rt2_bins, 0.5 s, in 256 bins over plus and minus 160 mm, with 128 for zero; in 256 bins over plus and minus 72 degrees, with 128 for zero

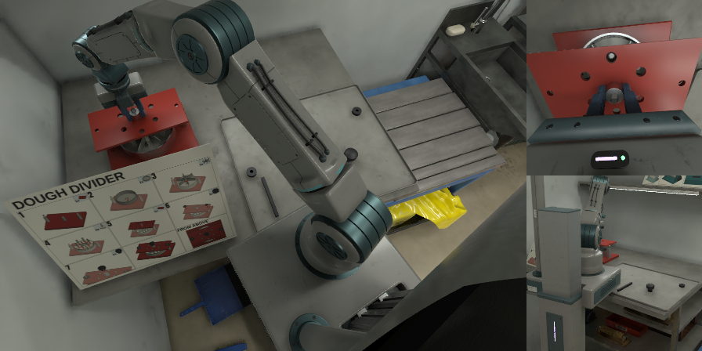R 638 263 138, 0 0 -100, -11 -99 0, 28. Base. Camera 18 224 809, 36 -24 -90, -51 -86 2

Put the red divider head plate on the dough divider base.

0 129 128 123 128 128 128 254 128 128 128
